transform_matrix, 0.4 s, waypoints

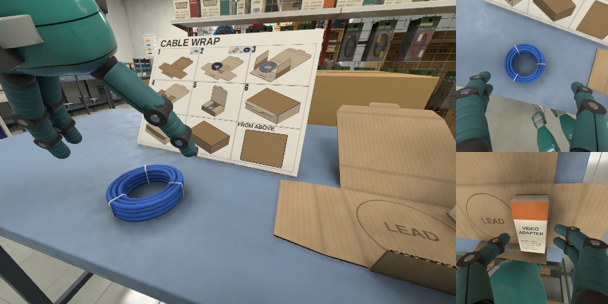R 167 -407 914, -6 30 -95, -68 -71 -18, 72, tips 0 -45 145, 12 44 147, -12 43 146. L 406 -8 985, 35 -20 -91, -51 -86 0, 126, tips 0 75 145, 12 -74 146, -12 -74 146. Base. Head -25 27. Camera 191 -39 1066, 81 -38 -46, -42 -91 0
right matrix: 0.728 -0.683 -0.060 0.167 -0.640 -0.708 0.300 -0.407 -0.247 -0.180 -0.952 0.914; gripper: 0.072; thumb: 0.000 -0.045 0.145; index: 0.012 0.044 0.147; middle: -0.012 0.043 0.146
left matrix: 0.788 -0.508 0.349 0.406 -0.465 -0.861 -0.205 -0.008 0.405 -0.001 -0.915 0.985; gripper: 0.126; thumb: 0.000 0.075 0.145; index: 0.012 -0.074 0.146; middle: -0.012 -0.074 0.146
base: 0.000 0.000 0.000
head: -0.435 0.473

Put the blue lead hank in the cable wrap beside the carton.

right matrix: 0.733 -0.671 0.112 0.178 -0.669 -0.679 0.302 -0.429 -0.127 -0.297 -0.947 0.969; index: 0.012 0.043 0.147; middle: -0.012 0.044 0.146
left matrix: 0.707 -0.630 0.320 0.435 -0.575 -0.777 -0.257 -0.003 0.411 -0.002 -0.912 0.945; index: 0.012 -0.073 0.147; middle: -0.012 -0.074 0.147
